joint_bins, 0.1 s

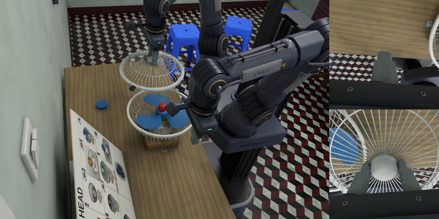R joints -36 15 -3 100 -17 77 37, 374 -80 1059, 0 0 -100, 1 -100 0, 43. L joints 13 -2 5 99 -20 81 -5, 355 344 1072, -1 0 -100, 0 -100 0, 0. Torso joints 479. Base. Camera 623 794 1678, -25 -67 -70, -96 27 9

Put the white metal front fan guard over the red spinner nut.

123 136 131 121 129 129 135 52 128 128 128 128 128 128 128 0 128 128 128 128
